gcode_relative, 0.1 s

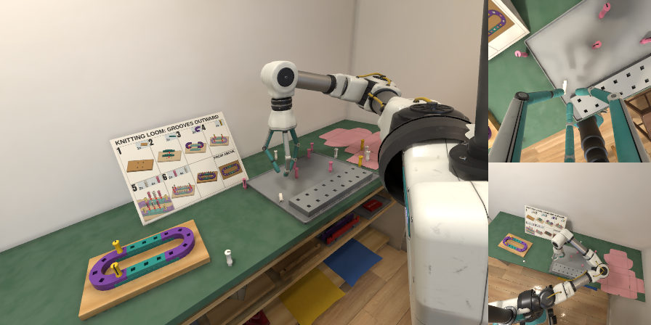R 398 -321 912, 0 1 -100, -100 -5 0, 27, tips 0 -20 200, 17 10 200, -17 10 200. Base. Camera 159 288 1271, 48 -76 -44, -87 -49 -11

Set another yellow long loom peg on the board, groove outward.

G91 G1 X-16.2 Y-22.9 Z0.0 A0.0 B0.0 C0.7 S27.1
